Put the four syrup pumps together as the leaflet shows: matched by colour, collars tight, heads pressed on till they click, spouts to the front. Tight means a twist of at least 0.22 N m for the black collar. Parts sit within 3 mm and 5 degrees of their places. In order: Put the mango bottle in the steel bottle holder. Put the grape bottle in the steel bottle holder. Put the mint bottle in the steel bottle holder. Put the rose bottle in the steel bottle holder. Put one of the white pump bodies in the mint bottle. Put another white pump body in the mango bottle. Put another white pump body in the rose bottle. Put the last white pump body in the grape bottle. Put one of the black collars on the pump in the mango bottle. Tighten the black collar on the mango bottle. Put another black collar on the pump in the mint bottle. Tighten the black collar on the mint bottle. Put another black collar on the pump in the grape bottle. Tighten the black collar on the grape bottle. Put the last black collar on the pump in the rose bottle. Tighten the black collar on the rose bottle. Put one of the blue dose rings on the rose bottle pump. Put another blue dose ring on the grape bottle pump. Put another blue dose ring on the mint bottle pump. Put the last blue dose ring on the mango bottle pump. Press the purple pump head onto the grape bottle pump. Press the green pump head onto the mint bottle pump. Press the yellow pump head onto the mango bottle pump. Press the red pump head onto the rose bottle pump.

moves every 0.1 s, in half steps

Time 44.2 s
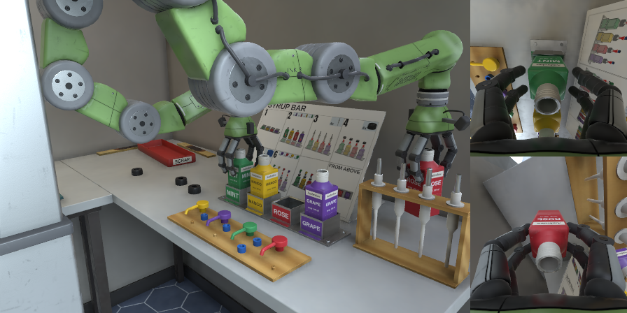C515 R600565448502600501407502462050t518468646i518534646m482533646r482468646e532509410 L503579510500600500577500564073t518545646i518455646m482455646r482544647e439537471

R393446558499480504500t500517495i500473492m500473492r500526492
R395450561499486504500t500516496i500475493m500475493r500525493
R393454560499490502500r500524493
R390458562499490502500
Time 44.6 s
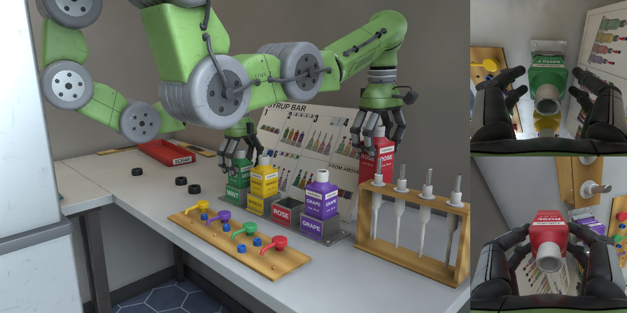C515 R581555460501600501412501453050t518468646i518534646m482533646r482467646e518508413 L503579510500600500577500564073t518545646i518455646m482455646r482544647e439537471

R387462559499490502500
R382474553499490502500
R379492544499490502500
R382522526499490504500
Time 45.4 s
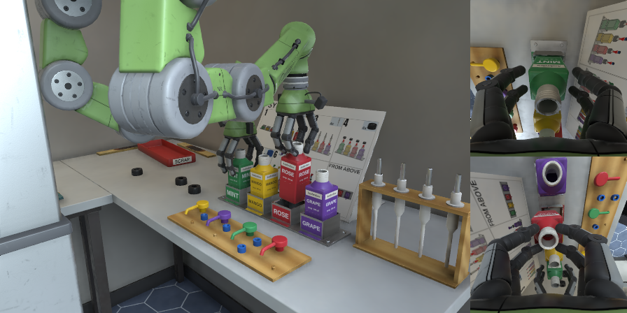C515 R534560474501600500421501438017t518482643i518514641m482514641r482486641e496517409 L503579510500600500577500564073t518545646i518455646m482455646r482544647e439537471

R487530496t500487504i500518506m500517506r500482506
R502500501500500500500t500484505i500521507m500521507r500475508
Rt500482505i500523506m500525507r500470509
R506498500i500509502m500510502r500478504
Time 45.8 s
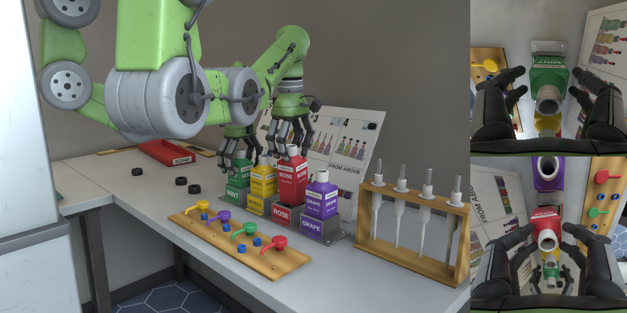C515 R533560474501600501422502437048t518469647i518533648m482528647r482469647e495518409 L503580510500600500577500564073t518545646i518455646m482455646r482544647e440537471

Rt500498500i500499500m500503500r500494501
Rt500503499i500495499r500501500
Rr500505499
Rr500505499
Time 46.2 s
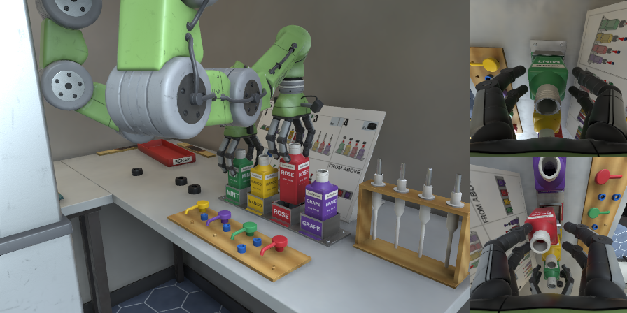C515 R533560474501600501422502437049t518467647i518532647m482531647r482463648e495518409 L503579510500600500577500564073t518545646i518455646m482455646r482544647e439537471

Rr500505500
Rr500504500
Rr500504500
hold
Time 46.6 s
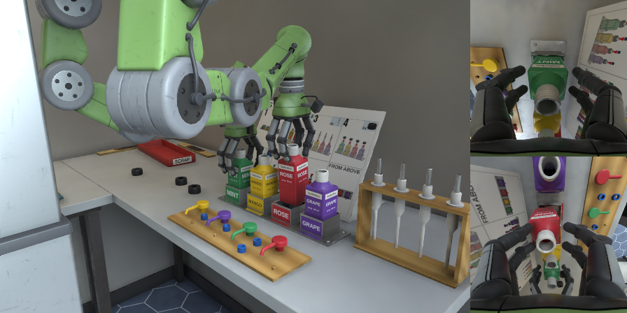C515 R533561474501600501422502437047t518468647i518531647m482531647r482469647e495518409 L503579510500600500577500564073t518545646i518455646m482455646r482544647e440537471

hold
hold
Rt500501500i500499500m500499500r500501500
R505498504t500506500i500493500m500493500r500505500
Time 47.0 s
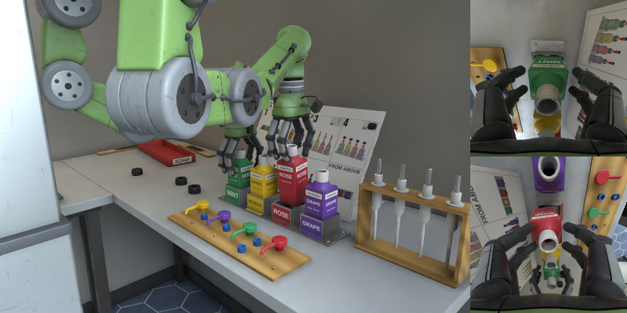C515 R533561474501600501422502437047t518469647i518531647m482531647r482471646e495518409 L503579510500600500577500564073t518545646i518455646m482455646r482544647e440537471

R510496507498500501500t500511500i500489500m500489500
R512492508t500507500i500494500m500494500
R510488507t500505500i500494500m500494500r500504501
R507488504500500500500t500503500i500501500r500504501
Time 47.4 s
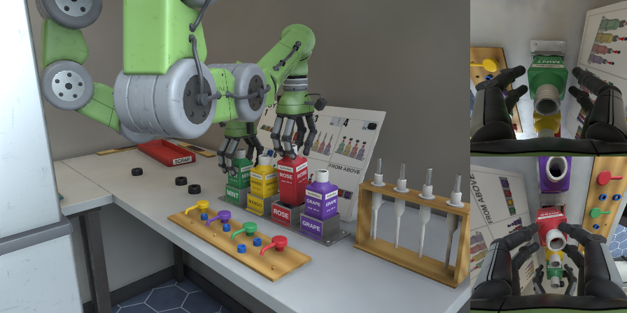C515 R536559476500600500422500437029t518478647i518523647m482523647r482476646e497516412 L503579510500600500577500564073t518545646i518455646m482455646r482544647e440537471

R503488503t500502499i500497499m500497499r500501499
Rt500506499i500491498m500492498r500507498
Rt500501500i500498500m500499500r500502500
R499498498
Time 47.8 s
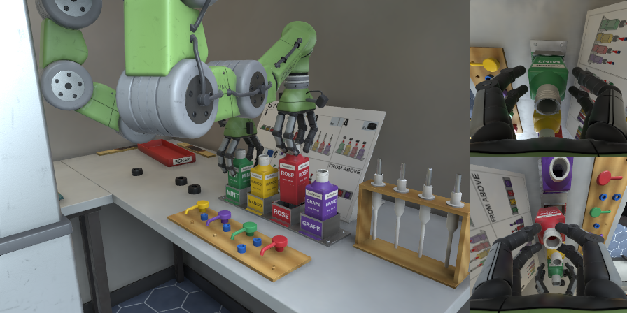C515 R536558477500600500422500437019t518482646i518517646m482517646r482481646e498515412 L503579510500600500577500564073t518545646i518455646m482455646r482544647e439537471

Rt500498501r500499501
Ri500501500
Rt500499500
Rt500506500i500495500m500495500r500505500
hold
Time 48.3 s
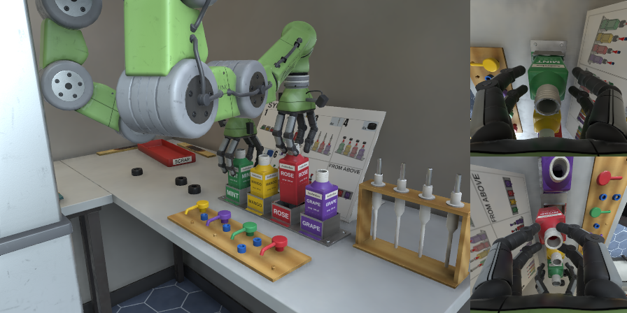C515 R536558476500600500422500437022t518481647i518519647m482519647r482481647e498515412 L503579510500600500577500564073t518545646i518455646m482455646r482544647e439537471

R499500498i500495500m500495500r500505500
Rt500505500i500495500m500494500r500506500
Rt500505500i500495500m500495500r500505500
Ri500495500m500495500r500505500
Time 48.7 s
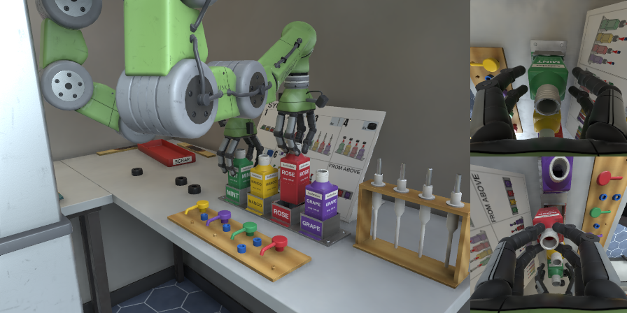C515 R536558476500600500422500437008t518489647i518513647m482512647r482487647e498515412 L503579510500600500577500564073t518545646i518455646m482455646r482544647e439537471

Rt500506498i500492497m500492497r500508497
Rt500512494i500483492m500483492r500517492
Rt500512494i500482491m500482491r500518491
Rt500507497i500488495m500489495r500512495
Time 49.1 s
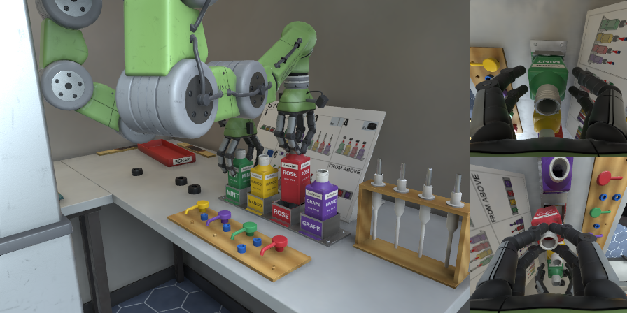C515 R536558476500600500422500437000t519493645i518508645m482507645r482492645e498515412 L503579510500600500577500564073t518545646i518455646m482455646r482544647e439537471

Rt499505498i500491496m500492496r500509496
Rt499504498i500493497m500493497r500508497
R498496499t499503499i500494498m500495498r500507498
R498492499t499502499i500495498m500496498r500505498
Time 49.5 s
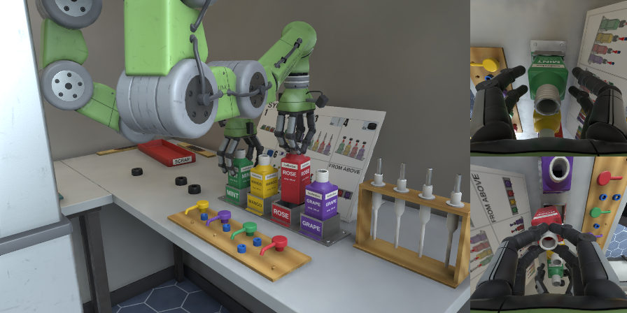C515 R536558476500600500422500437000t519494645i518508645m482507645r482492646e498515412 L503579510500600500577500564073t518545646i518455646m482455646r482544647e439537471

R497488495500502500500i500496498r500505498
R492486491500506500500t499501499i500497499m500498499r500504498
R487488488500510500500i500498499r500503498
R486492485500512500500
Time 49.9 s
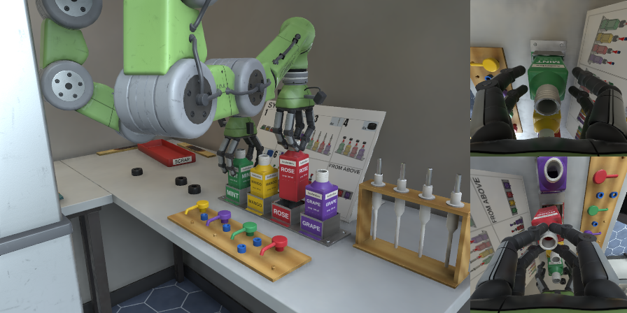C515 R535556475500600500420500441000t519493645i518508645m482508645r482491646e497514411 L503579510500600500577500564073t518545646i518455646m482455646r482544647e439537471

R487494486500510500500t500503499i500495498m500495498r500505498
R491498489499506502500t500505498i500493497m500493497r500508497
Rt500506498i500491496m500491496r500510496
R499500498
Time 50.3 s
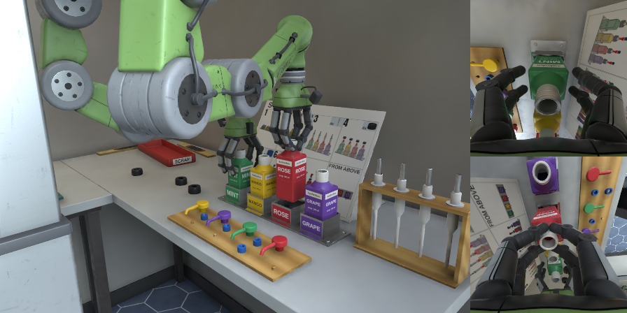C515 R533555473499600500417499445000t519494645i518509645m482507645r482492645e496514409 L503579510500600500577500564073t518545646i518455646m482455646r482544647e440537471

Rt499504498i500492497m500493497r500508497
Rt499503498i500493497m500494497r500507497
Rt499502499i500495498m500496498r500505498
R497502497501504498500t499501500i500496499m500497499r500504499
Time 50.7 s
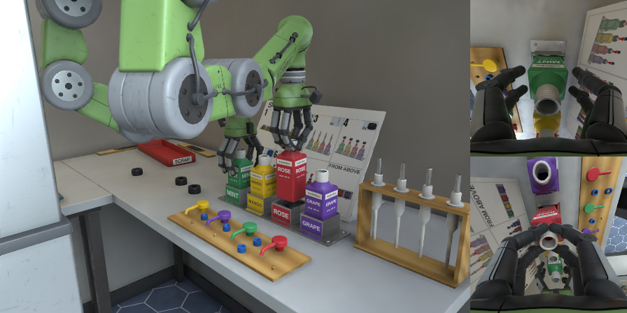C515 R533555473499600500417499445000t519493645i518508645m482507645r482492645e496514409 L503579510500600500577500564073t518545646i518455646m482455646r482544647e439537471

R495506496501512498500t499502499i500495498m500496498r500505498
R497510497500512500500t499503499m500495498r500506498
R499512498t499502499m500496498r500505498
R499514498500502500500i500496498r500504498
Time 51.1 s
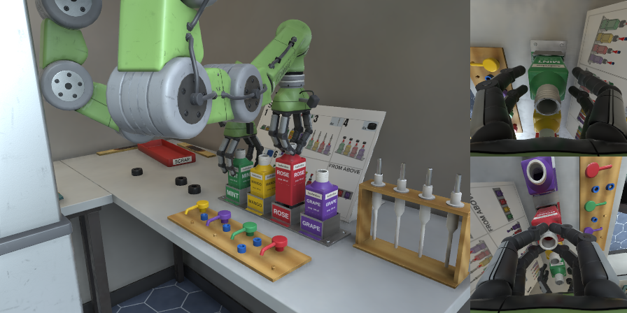C515 R533558473500600500413500450000t519493646i518508645m482507645r482492646e495516409 L503579510500600500577500564073t518545646i518455646m482455646r482544647e439537471

R499518498i500497499m500497499
R499524498
R499534498
R499540498i500496498
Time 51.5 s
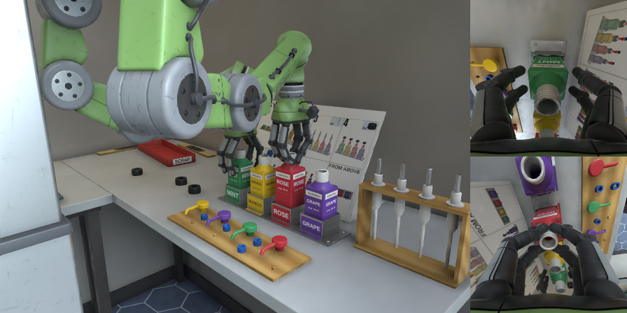C515 R532565473500600500413500450000t519493646i518509646m482508645r482491645e495520409 L503579510500600500577500564073t518545646i518455646m482455646r482544647e439537471

R499538498
R498528499
hold
R499500498
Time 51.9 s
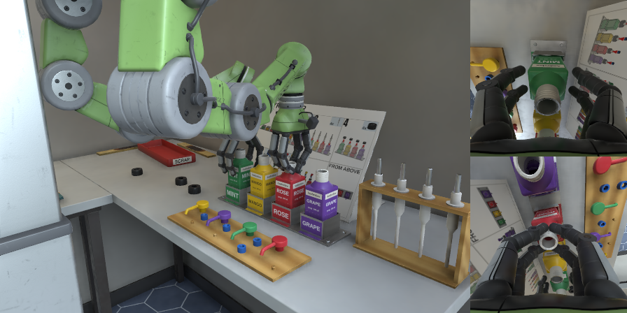C515 R532569473500600500413500450000t519493646i518509645m482508645r482491645e495524408 L503579510500600500577500564073t518545646i518455646m482455646r482544647e439537471

Ri500495498m500495498r500505498
Rt500503499
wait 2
R501500498
hold
Rt499501499i500496499m500497499r500504499
Ri500497499
hold
Rr500503499
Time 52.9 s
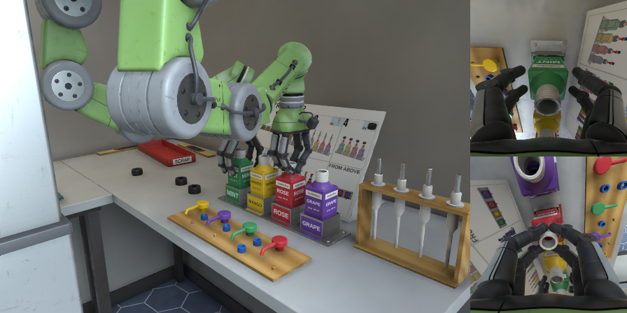C515 R533570473500600500413500450000t519493645i518509646m482508645r482491646e495524408 L503579510500600500577500564073t518545646i518455646m482455646r482544647e439537471

Rt499497500i500502500m500502500r500499500
R499498498t499489501i500510501m500511501r500490501
Rt500483501i500516501m500517501r500484501
Rt500484501i500515501m500517501r500484501
Rt500491500m500510500r500490500
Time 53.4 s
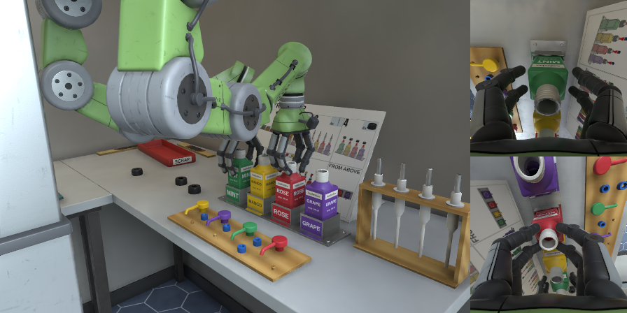C515 R533569473500600500413500450023t518480646i518519646m482519646r482481646e495524408 L503579510500600500577500564073t518545646i518455646m482455646r482544647e440537471

Rt500497500i500504500m500504500r500496500
R499494498 L499494498
R499476498 L499472498
R502458499t500501500 L498448499
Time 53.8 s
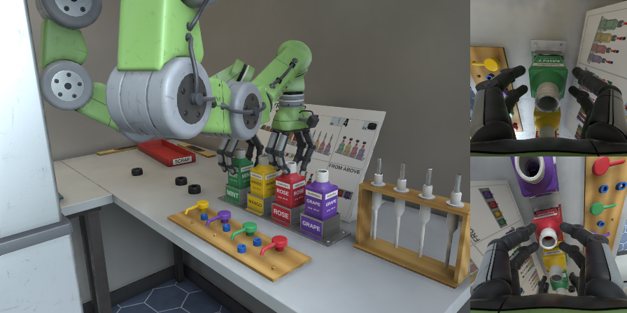C515 R533567473500600500413500450035t518474646i518525647m482525646r482475646e495523408 L503577510500600500577500564073t518545646i518455646m482455646r482544647e440536471

R519454493500504500500 L498432499
R541460487500508500500 L496428501
R573468480500512500500 L485444510500494500500
R598476472500518500500 L469462526499488502500
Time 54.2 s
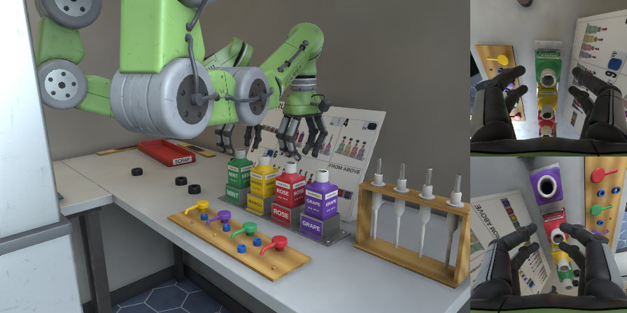C515 R542559470500600500411500455034t518475646i518525647m482525646r482475646e499517410 L501563511501600500576499565073t518545646i518455646m482455646r482544647e440527472

R607482469500518500500 L444476548499478502500
R602486472499514498500 L422480567500470500500
R581490478499510498500 L409482575500468500500
R555492485501506498500 L404482578499466502500
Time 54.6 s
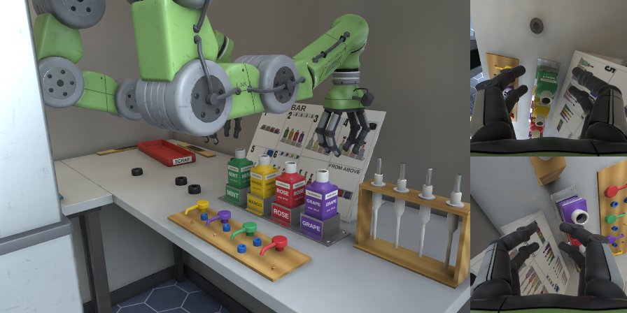C515 R563556465499600499406499466034t518475646i518525647m482525646r482475646e511513412 L487559525501600500561500579073t518545646i518455646m482455646r482544647e434524474

R528496491 L404482578499466502500
R507498496 L407482577501466502500
L409482577501466502500
L414482573502468501500
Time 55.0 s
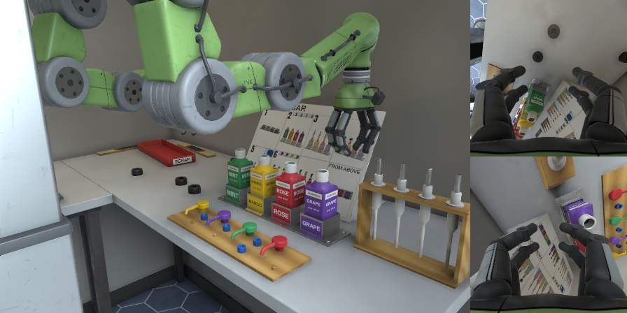C515 R567556464500600500406500467034t518475646i518525647m482525646r482475646e513512412 L467555542501600499539500592073t518545646i518455646m482455646r482544647e430520480

L431486557502474501500
L451492538501482502500
L476494518
L493496504
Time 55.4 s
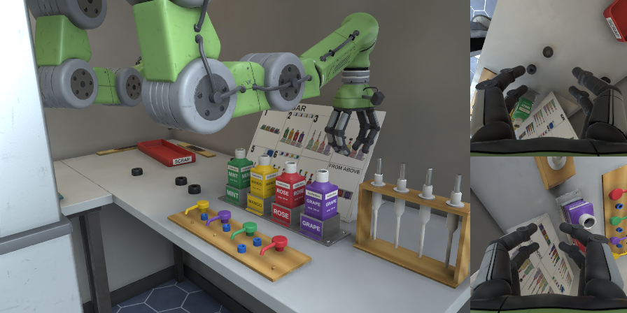C515 R567556464500600500406500466034t518475646i518525647m482525646r482475646e513512412 L456553551500600499526501597073t518545646i518455646m482455646r482544647e428518485

L499496498502500501500
Le501486498
Re501502502 Le499486498
L501500498
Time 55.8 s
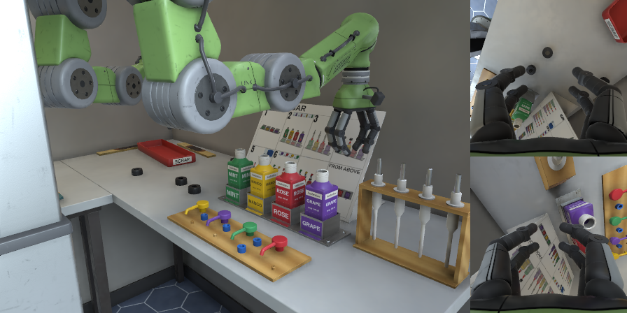C515 R567556464500600500406500466034t518475646i518525647m482525646r482475646e513513412 L456553551500600500526500597073t518545646i518455646m482455646r482544647e427517484

hold
hold
hold
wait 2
L501498496
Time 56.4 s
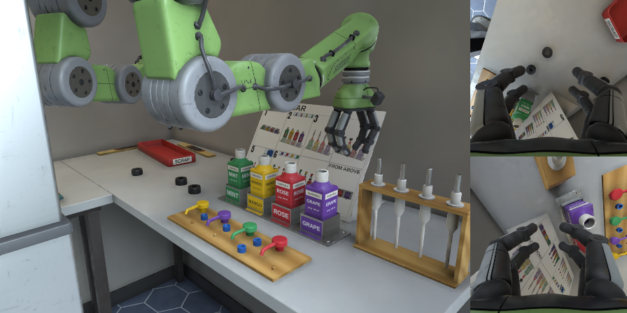C515 R567556464500600500406500466034t518475646i518525647m482525646r482475646e513513412 L456553552500600500526500597073t518545646i518455646m482455646r482544647e427516484

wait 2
L499498498
hold
R499494498e502488501 L499494498
R499482498e502476501 L499482498
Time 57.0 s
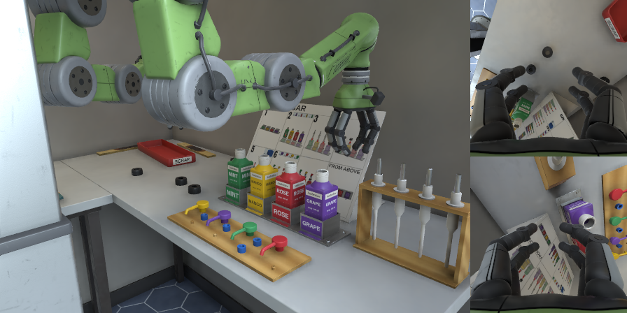C515 R567555464500600499406500467034t518475646i518525647m482525646r482475646e513512412 L456553551500600500526500597073t518545646i518455646m482455646r482544647e427516484

R499466498 L499466498
R499454498e503460503 L499454498e501458504
R499448498e503450503 L499448498e501450502
R501448498e503448503 L499448498e501452502
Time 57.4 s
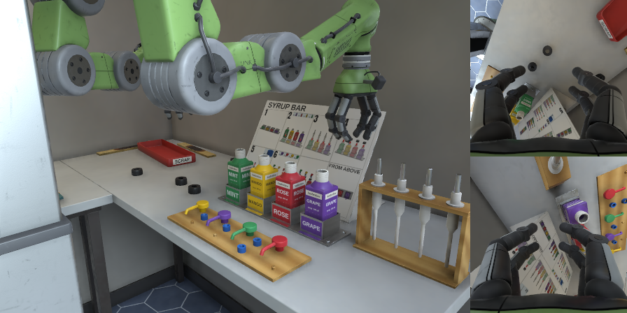C515 R567546464500600500406500466034t518475646i518525647m482525646r482475646e513503412 L456543551500600500526500597073t518545646i518455646m482455646r482544647e427507484

R499460496e502456501 L499456498e501458502
R499458498e502458501 L499456498e501458502
R499458498e501458502 L501458498e501458502
R499464498e501462502 L499464498e501464502
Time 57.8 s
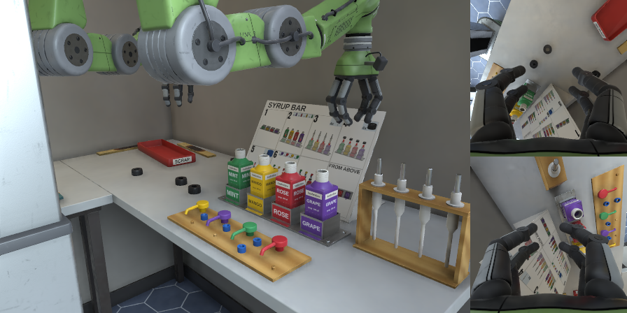C515 R567537464500600500406500466034t518475646i518525647m482525646r482475646e513493412 L456534551500600500526500597073t518545646i518455646m482455646r482544647e428498484

R499478498e500474500 L499478498e500476500
R499490498e501490502 Le501492502
Re502498501 Le501498502
hold
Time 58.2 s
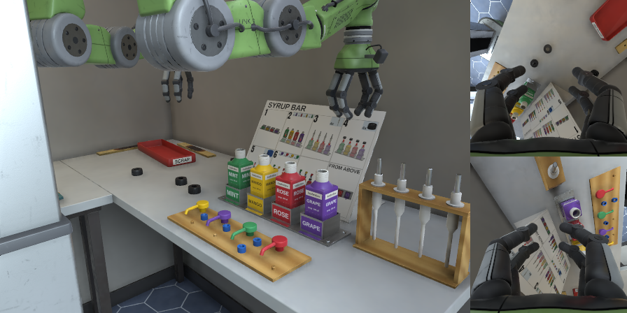C515 R567534464500600500406500467034t518475646i518525647m482525646r482475646e513490412 L456532551500600500526500597073t518545646i518455646m482455646r482544647e427495484

hold
hold
R504506472500502500500
R509516442500506500500
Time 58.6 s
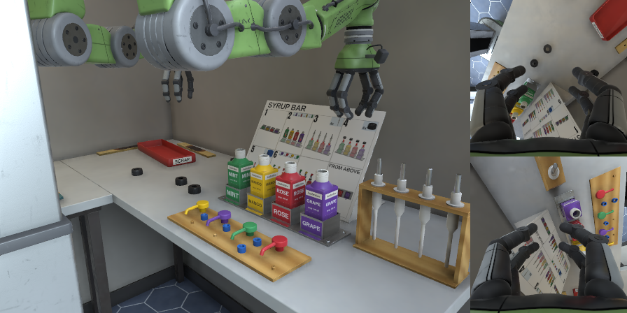C515 R568535462500600499406500467034t518475646i518525647m482525646r482475646e512491411 L456532552500600500526500597073t518545646i518455646m482455646r482544647e427495484

R515524415500510500500 L499496496
R519530399500514500500
R517534413500512500500
R511536441500508500500
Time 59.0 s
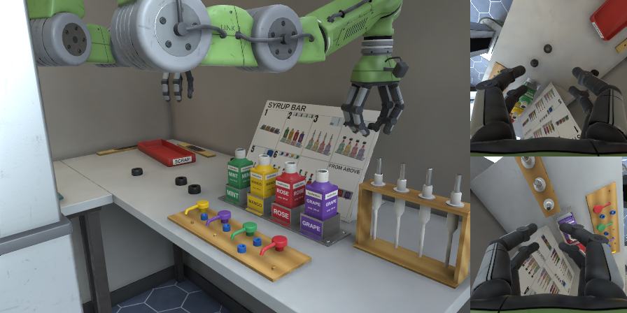C515 R571541443500600500403500475034t518475646i518525647m482525646r482475646e509496401 L456531551500600500526500597073t518545646i518455646m482455646r482544647e427494484

R505532470
R500524492
R498514499
R498506499
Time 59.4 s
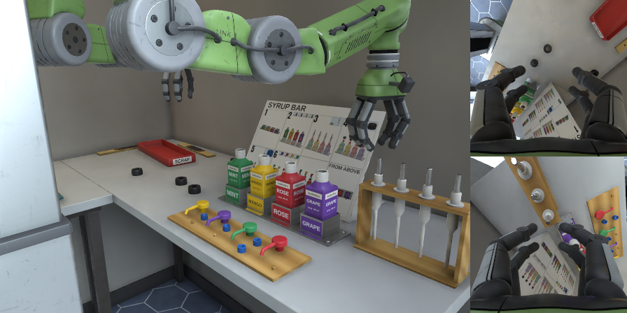C515 R572547440500600500403500477034t518475646i518525647m482525646r482475646e508500399 L456531552500600500526500597073t518545646i518455646m482455646r482544647e427494484

hold
hold
hold
hold
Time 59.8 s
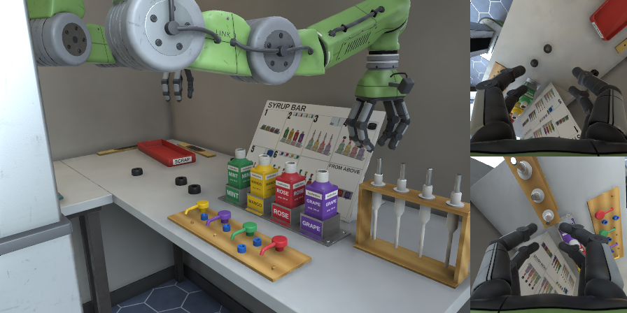C515 R572547440500600500403500477034t518475646i518525647m482525646r482475646e508500399 L456531551500600500526500597073t518545646i518455646m482455646r482544647e427494484

R498514499500488500500
R496534501500480500500
R494552500500486500500
R496562499500494500500
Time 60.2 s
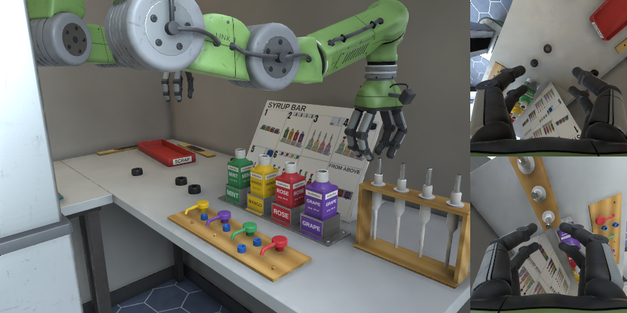C515 R571554440500600500405500468034t518475646i518525647m482525646r482475646e507503399 L456531551500600500526500597073t518545646i518455646m482455646r482544647e427494484

R499556498
R499540498
R499520498
hold
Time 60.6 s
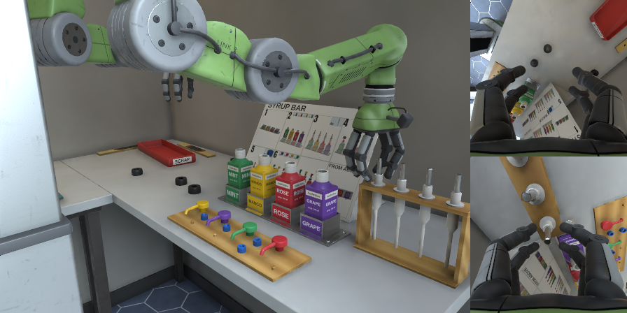C515 R571564440499600499406499467034t518475646i518525647m482525646r482475646e507507398 L456531551500600500526500597073t518545646i518455646m482455646r482544647e427494484

hold
hold
R499500498t500505500i500494500m500495500r500505500
Rt500511500i500489500m500489500r500511500
R499502498t500512500i500488500m500489500r500512500
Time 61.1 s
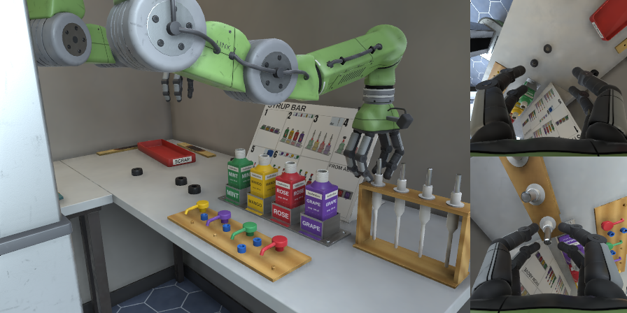C515 R571564440500600500406500467025t518480646i518521647m482521646r482479647e507507398 L456531551500600500526500597073t518545646i518455646m482455646r482544647e427494484

Rt500505500i500495500m500495500r500505500
R498502499t500507497i500488496m500489496r500512496
R498496499t500517492i500474487m500476488r500524488
R499470498t500524487i500466480m500468481r500532481
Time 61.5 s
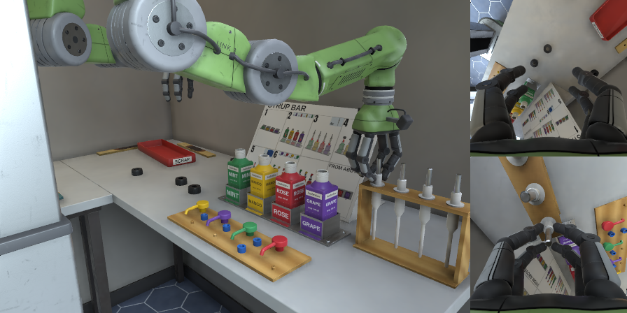C515 R571564440500600500406500467011t518487646i518513646m482507643r482493643e507507398 L456531551500600500526500597073t518545646i518455646m482455646r482544647e427494484

R501438498m500475485r500525485
R501418498t500525486i500465479m500474484r500526484
R499410498t500526485i500463476m500472482r500527482
R496404499
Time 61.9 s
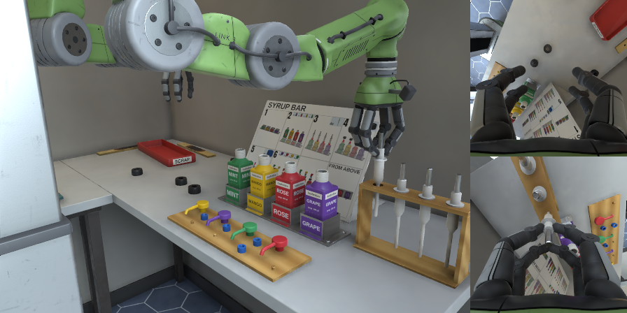C515 R571550440500600500406500467009t519488645i518513646m482505642r482495642e508501399 L456531551500600500526500597073t518545646i518455646m482455646r482544647e427494484

R498404499
R498420501i500463477m500473483
R492442506500498500500
R471464527500492500500
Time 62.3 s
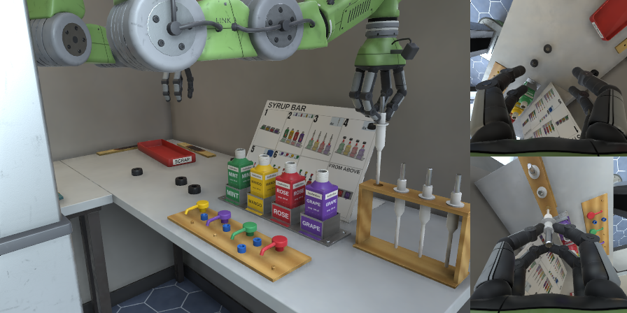C515 R571531441500600500406501466009t519488645i518513645m482505642r482495642e509491400 L456531551500600500526500597073t518545646i518455646m482455646r482544647e427494484

R450476550499486502500
R429482571499480502500
R417486584500476500500
R411488589500474500500
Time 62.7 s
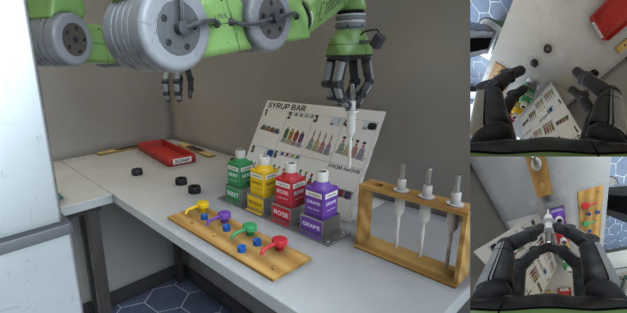C515 R557527456500600500411500454009t519488645i518513645m482505642r482495642e504488404 L456531551500600500526500597073t518545646i518455646m482455646r482544647e427494484

R409490590500472500500
R408490588502470501500
R409490584501466502500
R407490583501464502500
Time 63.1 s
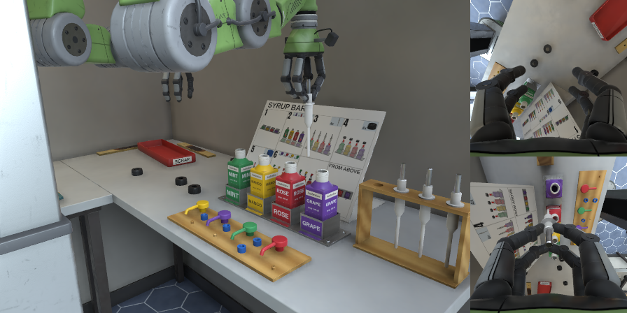C515 R537525476501600499425500434009t519488645i518513645m482505642r482495642e499486413 L456531552500600500526500597073t518545646i518455646m482455646r482544647e427494484

R405492583502462501500
R405490583502462501500
R407490581502464501500
R407492581504468501500e475480557
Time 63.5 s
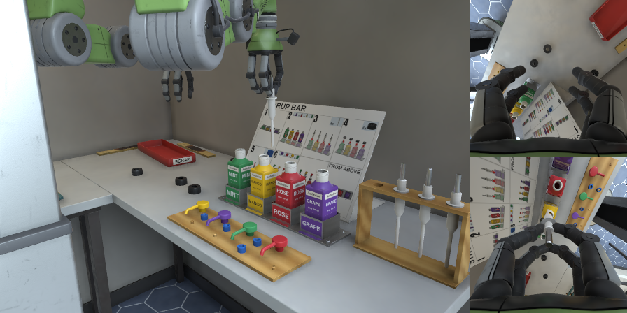C515 R517523494501600499446499416009t519488645i518513645m482505642r482495642e493483425 L456531552500600500526500597073t518545646i518455646m482455646r482544647e427494484

R410496580503470503500e473480557
R423500569502474501500e476488553
R443506552502480501500
R467510528504488501500
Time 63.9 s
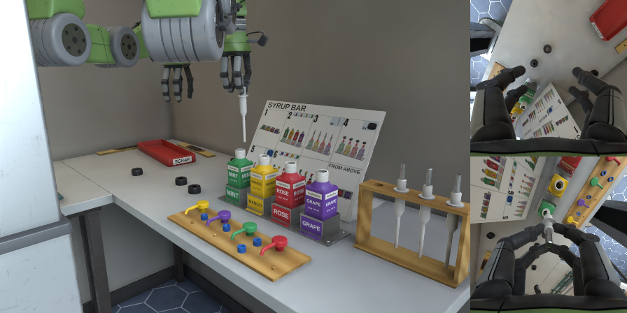C515 R500524510500600498463499407009t519488645i518513645m482505642r482495642e487480436 L456531552500600500526500597073t518545646i518455646m482455646r482544647e427495484

R487514509
R499514498
R501506496502500501500
hold
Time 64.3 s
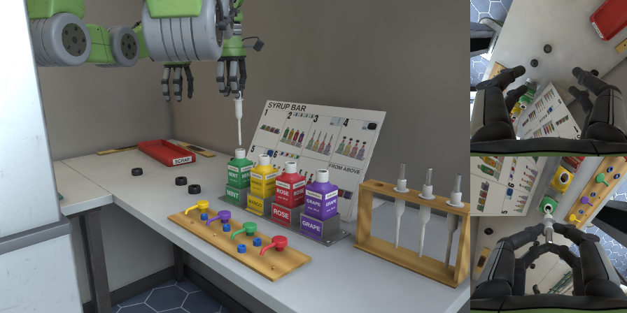C515 R498527511500600500465500406009t519488645i518513645m482505642r482495642e487482437 L456531551500600500526500597073t518545646i518455646m482455646r482544647e427494484

hold
R501514498
R499532496
R501548496
